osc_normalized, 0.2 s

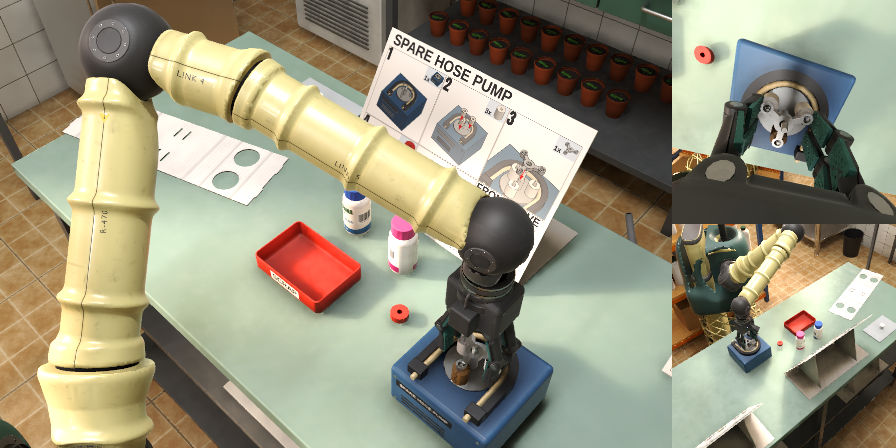R 158 -723 136, 0 0 -100, -83 -56 0, 62. Camera -319 -485 956, 67 -9 -74, -19 -98 -5

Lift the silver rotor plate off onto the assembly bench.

[0.003, 0.002, 0.000, 0.000, 0.000, 0.000, -0.04]
